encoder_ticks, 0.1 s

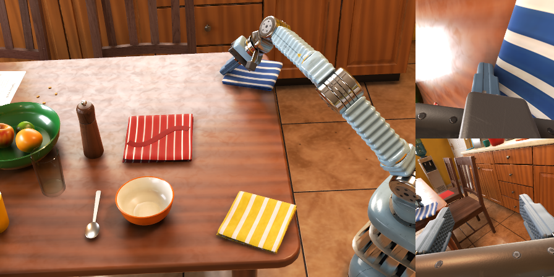R joints 52 -59 4 133 75 61 97, 307 -279 199, 98 18 -7, 18 -98 -8, 94. L joints 5 33 27 69 -71 63 -30, 715 276 22, 61 34 -71, -63 -34 -70, 0. Torso joints 217. Camera -478 1533 1195, 55 -54 -64, -72 -69 -4
2637,1380,2090,3559,2907,2747,3156,94,2109,2423,2357,2833,1237,2761,1709,0,217

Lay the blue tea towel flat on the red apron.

2637,1380,2090,3558,2907,2747,3157,94,2068,2407,2322,2869,1215,2829,1835,0,216
